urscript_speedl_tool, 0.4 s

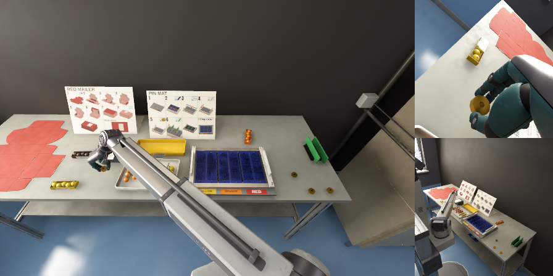R -505 723 496, 0 100 0, -100 0 0, 21, tips 15 28 121, 23 64 123, 6 63 122, -8 29 73, -17 28 66. Base. Head 1 46. Camera 832, 0 72 70, 100 0 0

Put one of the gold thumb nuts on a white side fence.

speedl(in_tool([-0.101, -0.213, -0.004, 0.00, 0.00, 0.00]), a=5)
rq_move(239)
set_thumb([0.000, 0.000, 0.000])
set_index([0.000, 0.000, 0.000])
set_middle([0.000, 0.000, 0.000])
set_ring([0.000, 0.000, 0.000])
set_little([0.000, 0.000, 0.000])
set_base([0.000, 0.000, 0.000])
set_head([0.00, 0.00])
